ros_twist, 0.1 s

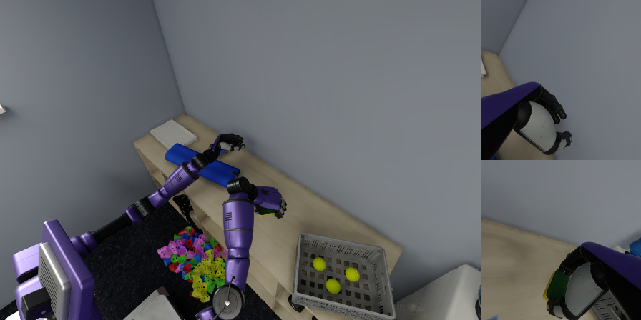R 1067 -199 952, 0 0 -100, 83 -56 0, 75, tips 26 29 218, 37 131 220, 7 130 220, -21 124 213, -48 127 191. L 1306 243 1043, 82 -50 -28, -52 -86 0, 40, tips 26 -49 217, 36 -114 219, 7 -115 219, -22 -116 213, -48 -120 191. Camera 517 -648 2116, 45 52 -72, 70 -71 -8

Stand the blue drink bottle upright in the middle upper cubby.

right_twist: {linear: {x: 0.000, y: 0.000, z: 0.000}, angular: {x: 0.00, y: 0.00, z: 0.00}}
right_gripper: {position: 0.059}
right_thumb: {thumb_x: 0.000, thumb_y: 0.000, thumb_z: 0.000}
right_index: {index_x: 0.000, index_y: 0.000, index_z: 0.000}
right_middle: {middle_x: 0.000, middle_y: 0.000, middle_z: 0.000}
right_ring: {ring_x: 0.000, ring_y: 0.000, ring_z: 0.000}
right_little: {little_x: 0.000, little_y: 0.000, little_z: 0.000}
left_twist: {linear: {x: 0.000, y: 0.000, z: 0.000}, angular: {x: 0.00, y: 0.00, z: 0.00}}
left_gripper: {position: 0.040}
left_thumb: {thumb_x: 0.000, thumb_y: 0.000, thumb_z: 0.000}
left_index: {index_x: 0.000, index_y: 0.000, index_z: 0.000}
left_middle: {middle_x: 0.000, middle_y: 0.000, middle_z: 0.000}
left_ring: {ring_x: 0.000, ring_y: 0.000, ring_z: 0.000}
left_little: {little_x: 0.000, little_y: 0.000, little_z: 0.000}
